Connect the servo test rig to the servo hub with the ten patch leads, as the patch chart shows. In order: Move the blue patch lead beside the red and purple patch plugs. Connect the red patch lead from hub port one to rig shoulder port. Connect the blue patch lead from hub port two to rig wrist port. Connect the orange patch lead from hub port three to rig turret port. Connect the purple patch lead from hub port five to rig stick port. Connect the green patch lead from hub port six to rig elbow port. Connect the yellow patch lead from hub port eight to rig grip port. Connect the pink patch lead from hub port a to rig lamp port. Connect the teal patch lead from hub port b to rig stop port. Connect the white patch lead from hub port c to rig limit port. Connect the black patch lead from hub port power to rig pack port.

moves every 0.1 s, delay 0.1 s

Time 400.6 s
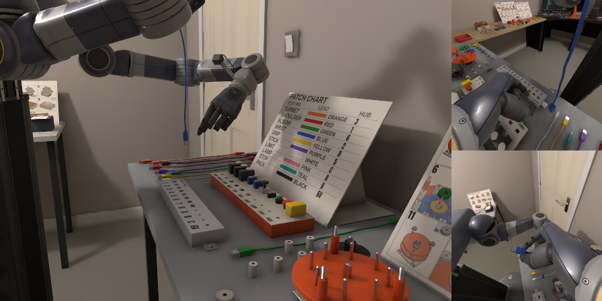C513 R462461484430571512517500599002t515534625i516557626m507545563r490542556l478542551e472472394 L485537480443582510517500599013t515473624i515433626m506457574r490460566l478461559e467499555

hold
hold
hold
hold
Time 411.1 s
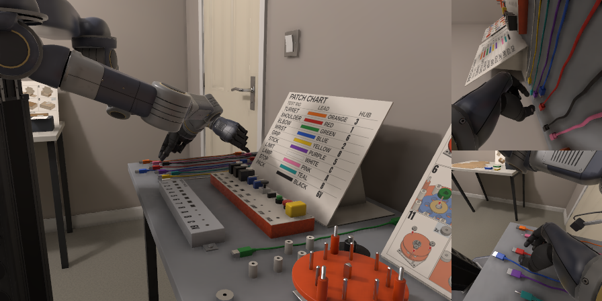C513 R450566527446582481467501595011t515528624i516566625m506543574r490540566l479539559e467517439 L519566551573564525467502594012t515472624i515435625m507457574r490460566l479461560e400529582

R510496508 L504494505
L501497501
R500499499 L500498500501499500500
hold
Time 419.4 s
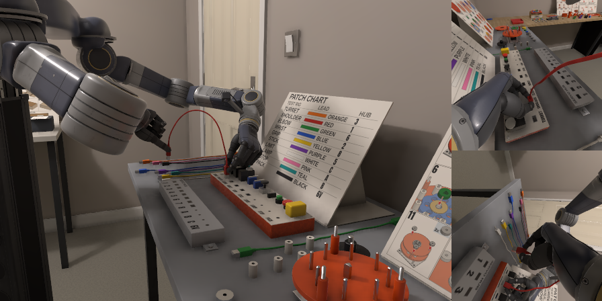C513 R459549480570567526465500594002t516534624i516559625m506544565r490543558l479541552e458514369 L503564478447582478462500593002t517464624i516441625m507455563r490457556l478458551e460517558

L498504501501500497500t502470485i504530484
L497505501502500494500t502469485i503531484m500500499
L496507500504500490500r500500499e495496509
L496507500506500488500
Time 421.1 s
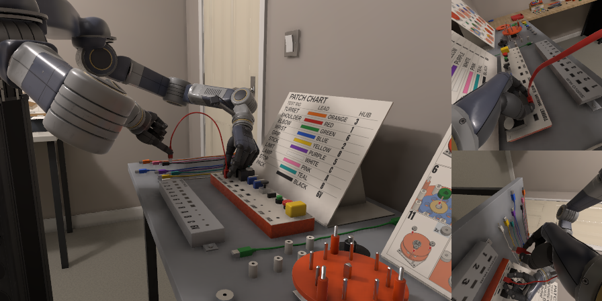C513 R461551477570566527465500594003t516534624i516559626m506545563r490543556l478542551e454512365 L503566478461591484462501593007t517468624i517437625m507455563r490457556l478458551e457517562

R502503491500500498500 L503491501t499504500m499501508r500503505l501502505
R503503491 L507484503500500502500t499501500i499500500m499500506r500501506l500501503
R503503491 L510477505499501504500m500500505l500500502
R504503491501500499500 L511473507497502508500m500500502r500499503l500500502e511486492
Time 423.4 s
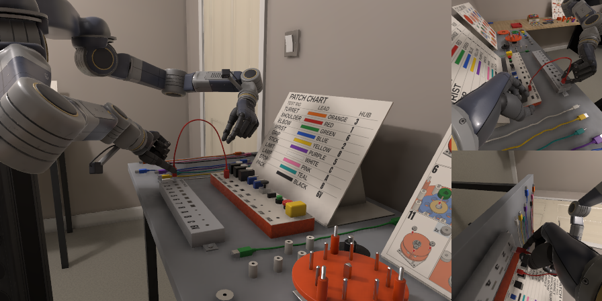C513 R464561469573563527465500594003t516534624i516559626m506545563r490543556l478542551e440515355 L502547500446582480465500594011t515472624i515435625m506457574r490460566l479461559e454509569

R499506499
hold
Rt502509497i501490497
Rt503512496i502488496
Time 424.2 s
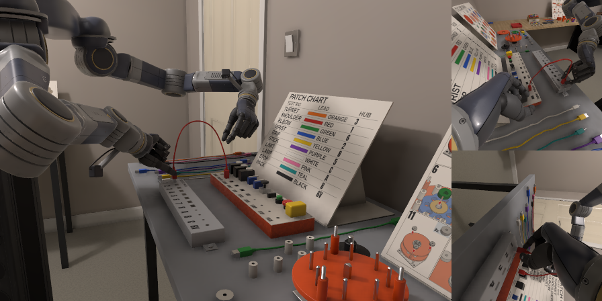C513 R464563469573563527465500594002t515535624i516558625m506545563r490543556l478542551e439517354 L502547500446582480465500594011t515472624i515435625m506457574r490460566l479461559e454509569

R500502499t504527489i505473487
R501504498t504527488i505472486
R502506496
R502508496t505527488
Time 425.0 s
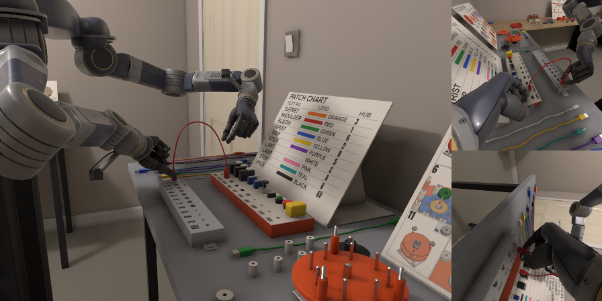C513 R464564468573563528464499593001t515536624i516558625m506545563r490543556l478542551e438517354 L502547500446582480465500594011t515472624i515435625m506457574r490460566l479461559e454509569

R503505498
R504506498
R504508497
R503510496
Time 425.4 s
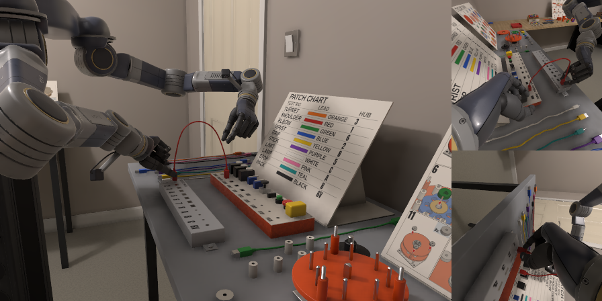C513 R465564468573563528464499593001t515536624i516559625m506545563r490543556l478542551e438517354 L502547500446582480465500594011t515472624i515435625m506457574r490460566l479461559e454509569

R503512496
R504512496
hold
R504510496t504526488
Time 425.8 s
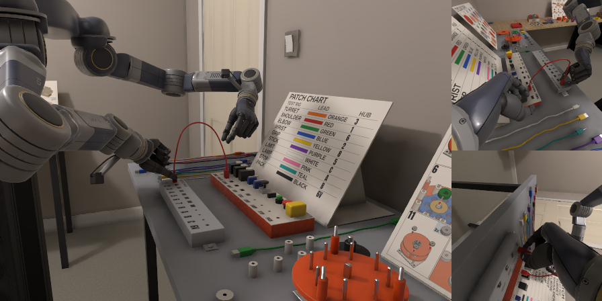C513 R465566468573562529464499593000t514537623i516559625m506545563r490543556l478542551e436518353 L502547500446582480465500594011t515472624i515435625m506457574r490460566l479461559e454509569

hold
hold
R502504499t504519492i504477490
R499501501t501506498i501492498
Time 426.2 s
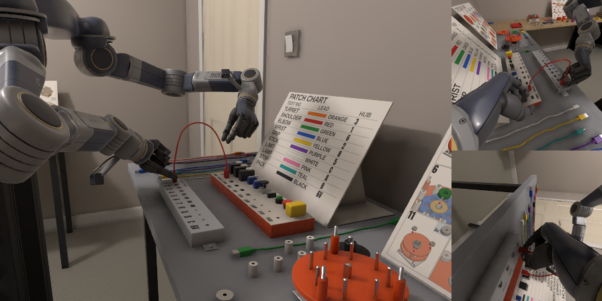C513 R465566468573562529464499593000t512538623i516560626m506545563r490543556l478542551e436518353 L502547500446582480465500594011t515472624i515435625m506457574r490460566l479461559e454509569

R497500502t500499500i499500500
R494498501t499498500i496502500
R492497501t500498500i498503500
R492497501
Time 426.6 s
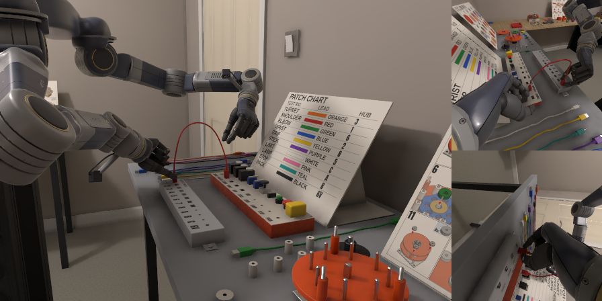C513 R464565468573563527465500594005t512533624i516561626m506545563r490543556l478542551e437519354 L502547500446582480465500594011t515472624i515435625m506457574r490460566l479461559e454509569

hold
R498499500
hold
Rt500501499
hold
R497497500500500501500 L498498501500500499500
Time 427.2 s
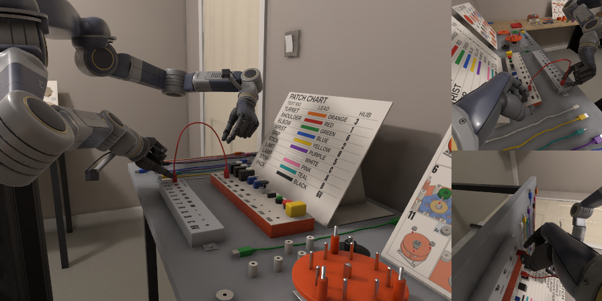C513 R462565468573563527465500594007t513532623i515563626m506545563r490543556l478542551e437519354 L502547500446582480465500594011t515472624i515435625m506457574r490460566l479461559e454509569

R496494499499500503500 L497495503501500498500
R494489499498500506500t501499501m500500502r500499502l500499501 L495492505502500495500
R492484499497500509500t501498501m500498506r500500504l500500503 L494489507502500494500
R489480501495500512500t502498501i500500499m500499504r500499504l500499504 L493486509503500493500
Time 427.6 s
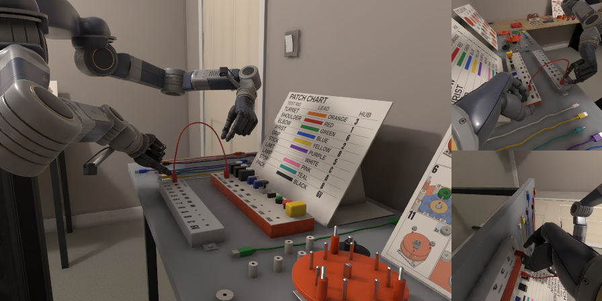C513 R461562468569567526465500594006t513533623i515563626m506545563r490543556l478542551e441515354 L501545501449584481465500594011t515472624i515435625m506457574r490460566l479461559e452508571

R487478505495500513500t501496501i500502499m500499507r500497504 L492484509503500491500
R486476512495500513500t501497501r500497504l501498505 L491484510503500491500
R486474519495500513500m500500505r500499505l501498503 L491484510503500491500e488489512
R486473527495500513500l501499503 L492484510503500491500e489487511
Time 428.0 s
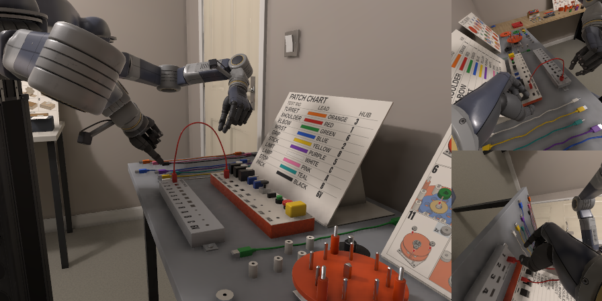C513 R455553470555581521465500594010t514529624i515565625m507543571r490540562l478540556e456496362 L499539506460591485465500594011t515472624i515435625m506457574r490460566l479461559e447505577

R487473532495500512500m500500502r500500502 L492484510504500492500
R487473534496500512500r500500501l500500501 L491484510503500492500
R487473534496500512500 L491484509503500491500
R488475531496500510500 L492486508503500492500
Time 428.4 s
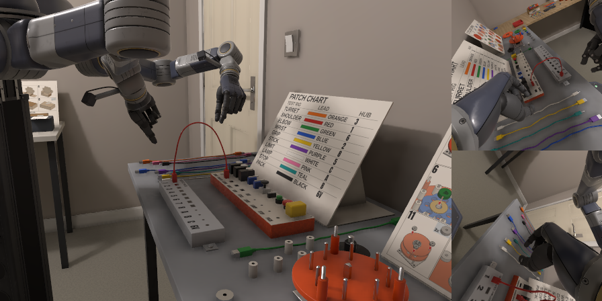C513 R449542483539591514465500594011t515529624i515566625m507543573r490540566l479539559e469481382 L496532511473596490465500594011t515472624i515435625m506457574r490460566l479461559e441500582

R489479526497500509500 L493488507503500494500
R492485518498500507500 L495491504502501496500
R496491510499500504500e502495512 L497494502501501497500
R498496504
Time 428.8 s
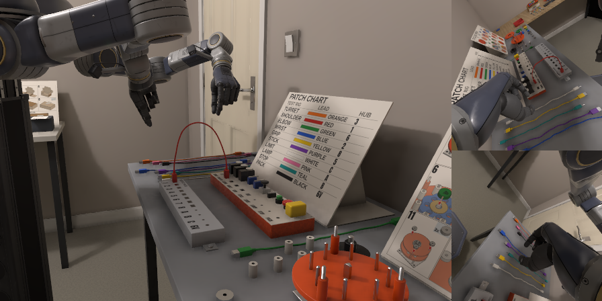C513 R444533495526596509465500594011t515529624i515566625m507543574r490540566l479539559e473475396 L494527514482598494465500594011t515472624i515435625m506457574r490460566l479461559e436497585

hold
hold
hold
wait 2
R499500498
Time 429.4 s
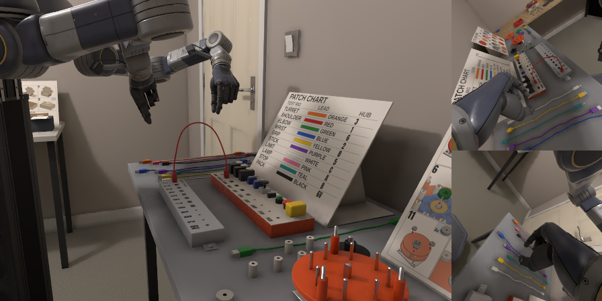C513 R444532496524597509465500594011t515529624i515566625m507543574r490540566l479539559e474474397 L494527514484598494465500594011t515472624i515435625m506457574r490460566l479461559e435497586

hold
hold
hold
B499504501
B495513502
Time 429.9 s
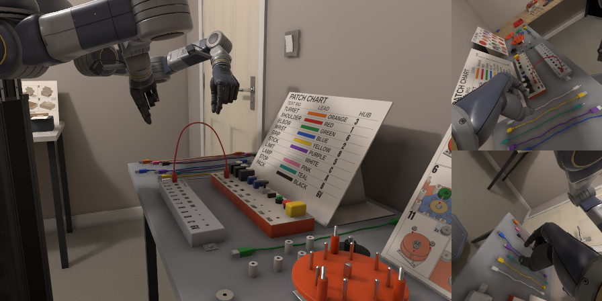C513 R444532496524597509465500594011t515529624i515566625m507543574r490540566l479539559e474474397 L494527514484598494465500594011t515472624i515435625m506457574r490460566l479461559e435497586

B491521504
B491522504
R497499503 B495513502
hold
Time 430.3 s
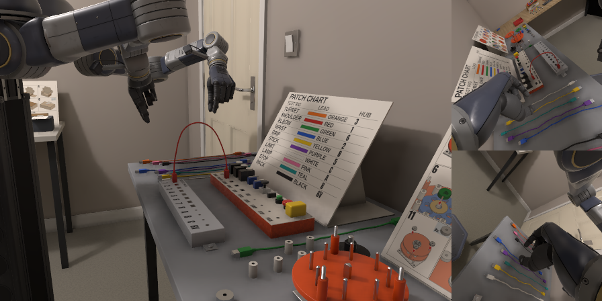C513 R440532504524597509464500593011t515529624i515566625m507543574r490540566l479539559e471474405 L490527523484598494465500594011t515472624i515435625m506457574r490460566l479461559e431497594

L502499492
L501499492501500500500
L498499500
hold
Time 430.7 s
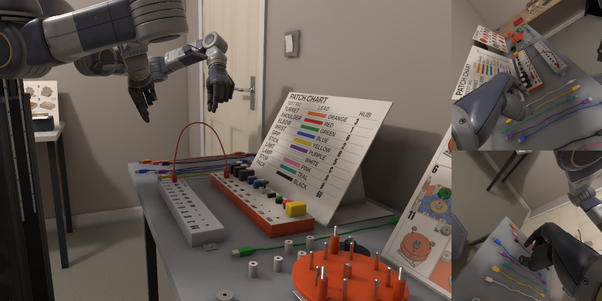C513 R441532504524597510464500593011t515529624i515566625m507543574r490540566l479539559e471474405 L490527522484598494465499594011t515472624i515435625m506457574r490460566l479461559e431497594

hold
hold
hold
hold
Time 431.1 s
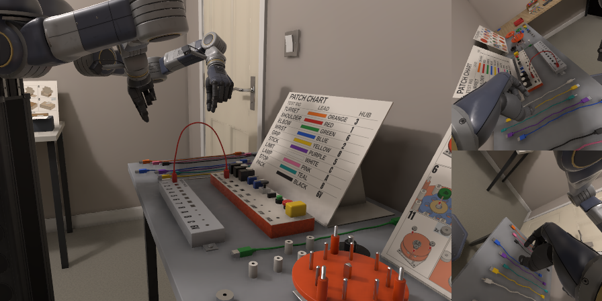C513 R440532505524597509464500593011t515529624i515566625m507543574r490540566l479539559e471474406 L490527524484599494464500593011t515472624i515435625m506457574r490460566l479461559e431497595

R499502500499500502500 L500502500501500498500
R500505503498500504500 L501506503502500495500
R502510505498500507500 L503511506503500492500
R504514507497500510500 L505516507504500488500
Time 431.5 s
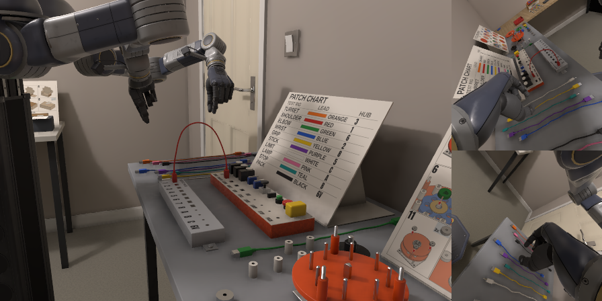C513 R440533505521597508464500593011t515529624i515566625m507543574r490540566l479539559e471475407 L491528524487599495464500593011t515472624i515435625m506457574r490460566l479461559e430498595

R505517508495500513500 L507520508506500485500
R506519509494501515500 L508523510507500483500e482512505
R506520510494501515500 L508525511507500482500e480514504
R505521510494500515500 L508525511506500482500e480518502
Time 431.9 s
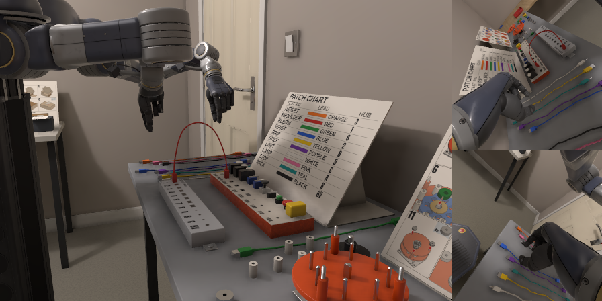C513 R442541509502600501464500593011t515529624i515566625m507543574r490540566l479539559e473485411 L495537529508600504464500593011t515472624i515435625m506457574r490460566l479461559e423503597

R506522510494500516500 L509524511506500482500e481519500
R506521509495501516500 L510524511507500482500
R505521509495501515500 L511523511507499483500
R505521510495502515500e497522518 L512523511507498483500
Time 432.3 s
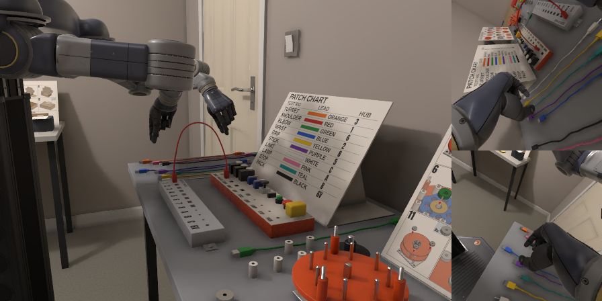C513 R444550514478597492465500594011t515529624i515566625m507543574r490540566l479539559e474498417 L500548535535593513464500593011t515472624i515435625m506457574r490460566l479461559e414511597

R505521510495503515500 L513523512507498482500
R504521509495504514500 L513522512507498482500
R503519508496504513500 L511520511507498484500
R502516506496504511500 L509517509506499487500
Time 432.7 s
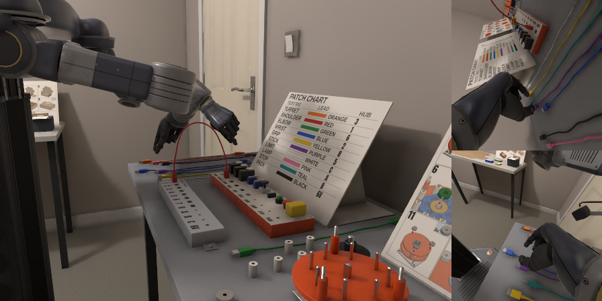C513 R446559518456588486469500595011t515529624i515566625m507543574r490540566l479539559e472508425 L507558541557579524462500592011t515472624i515435625m506457574r490460566l479461559e405522594

R501511504497503508500 L507512506504499491500
R501506502499502504500 L504507503503499494500
R500503501500501502500
hold
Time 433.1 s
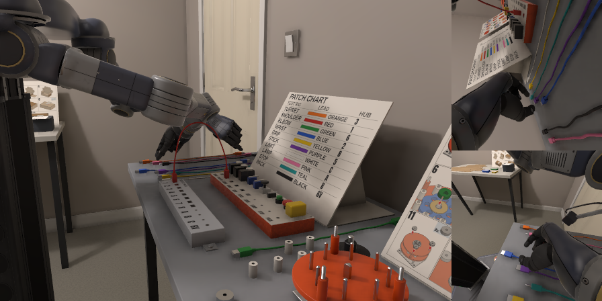C513 R446565520444581484473500596011t515529624i515566625m507543574r490540566l479539559e470514429 L511564544568567530460500592011t515472624i515435625m506457574r490460566l479461559e400529591

hold
hold
R495502497500500500500 L500503500500500498500
R489506495499500501500 L501508500501501496500
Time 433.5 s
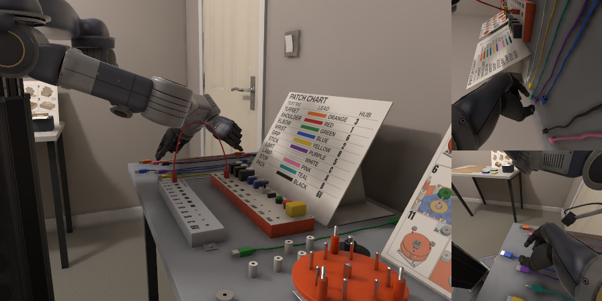C513 R446565520443581484473500596011t515529624i515566625m507543574r490540566l479539559e469514429 L511564544568567530460500592011t515472624i515435625m506457574r490460566l479461559e400529590

R483511493499499502500e498506496 L502513501503501494500
R481513493499499503500e497508496 L503516501503501493500
R483514494500500503500e497509496 L503517501502500495500
R487514495t500505500i500497500e496510496 L503516501502500496500t500496500i500504500
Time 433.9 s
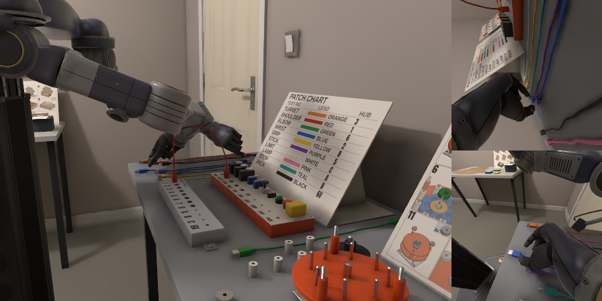C513 R439570518440578483472500596011t515529624i515566625m507543574r490540566l479539559e469517427 L513570545574560531461500592011t515472624i515435625m506457574r490460566l479461559e398533588

R492512496i500496500 L502513500t500495500i500505500
R495508497t500505500i500496500 L500508500i501505500
R497504498t500505500i500496500 L499504499t500496500i501505500
Rt500505500i500496500 Lt500496500i501505500
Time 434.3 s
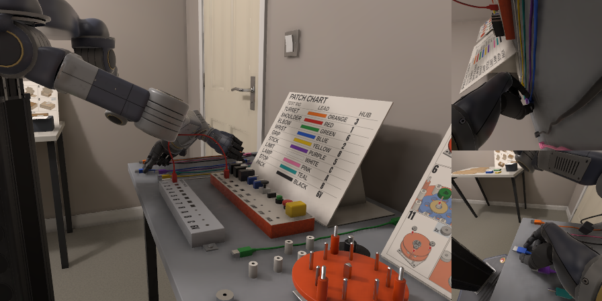C513 R436575517440578483473500596004t515534625i515562625m507543574r490540566l479539559e467521426 L514575546576557532461500592004t515467624i516439626m506457574r490460566l479461559e397536586

Rt500501500i500499500 Lt500499500i500502500
Rt500505498i501495498 Lt501494498i501506498m500500499r500500499l500500499
Rt501511496i502489496m500500497r500500497l500501498 Lt502489496i502511495m500500497r500500497l501500497
Rt501515494i502486495l501500497 Lt502486495i502514494
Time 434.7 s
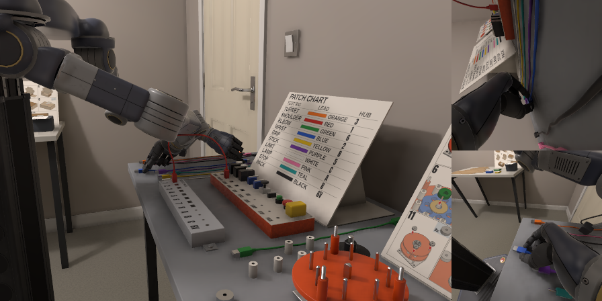C513 R436575517440578483473500596002t516535625i516560625m507543574r490540566l479539559e467521426 L514575545576557532461500592002t515466624i516441626m506457574r490460565l479461559e397536586

Rt500512496i501490497m500500497r500500497l501501497 Lm500500497r500500497l501499497
R499499499500500500500t500506498i501494498m500500497r500500497l501501498 Lm500500497r500500497
Rt500505499i501495499m500500497r500500497l500500498 L499498499m500500497r500500497l500500498
R499498500m500500497r500500497l500500498 L499497499m500500497r500500497l500500498
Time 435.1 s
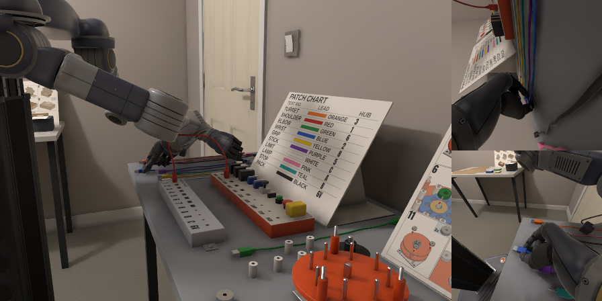C513 R436575517440578483472500596001t515536624i516560625m507544569r490540562l479540556e467521426 L514575546575557532461500592001t515465624i516442625m507456570r490460561l479460555e397536586

R500495500m500500497r500501498l500500498 L499494499
R500489499500500499500l500501498 L498489498500500501500m500500497r500499497l500499498
R500483498501500497500 L497482497499500503500
R501476496502500494500m500501499r499501499e508482491 L496474493497500506500m500500497l500499498
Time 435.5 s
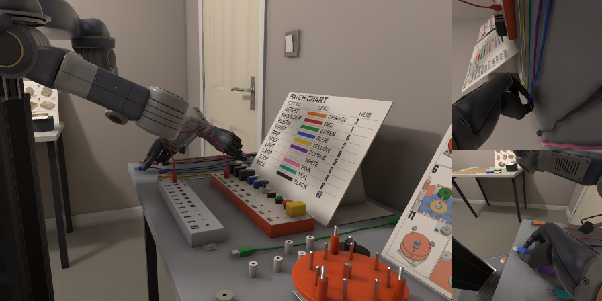C513 R436572517441579483472500596002t515536624i516561625m507544566r490541559l479541553e468520426 L514572545575559532461500592002t515465624i516442625m507456566r490460558l479460553e397535586

R503470493503499491500e509477487 L496469490496500509500m500500497r499499499
R505466487505499488500e509473481 L496466484495501513500
R507465482505499485500t500506498i501494498 L498464478494501515500
R508466478505498484500 L499463474494501516500m500499499r500498499l500499500e542469509
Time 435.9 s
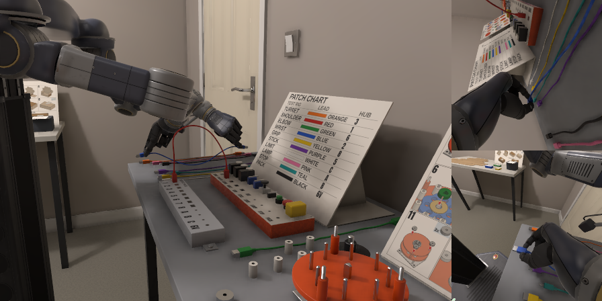C513 R439559513454588487471499596002t515536624i516561625m507545565r490542558l479541553e471510420 L512559540564572527462500592002t515465624i516442625m507456563r490459557l478459551e404528591

R508466476505498484500t500508497i501492497m500500499r500501499 L500464472494501516500e544466505
R508467475505498484500t501509497i501491497m500500498r500501498l500501499 L500465471494501516500
R508467475505498484500t501510497i501490497 L500465471493501517500
R508467475505498485500t501512496i501489496l500501499e494473470 L501465472493501517500
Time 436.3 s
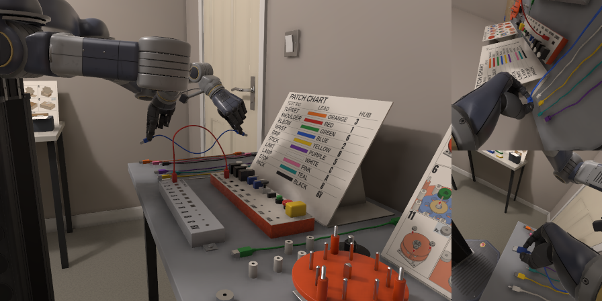C513 R444544503478597494469499595002t515536624i516560625m507545564r490542557l478541552e472496407 L511544527544588518463499593002t515465624i516442625m507455563r490457556l478458551e423514594

R509468475505498484500t501513496i502487496r500501499 L501466471493501516500
R508472476505498484500 L501471469494500516500
R507477476505498485500m500500499 L502476467494500516500e536480480
R507485475505499485500e484488469 L503485463493501516500e535485476
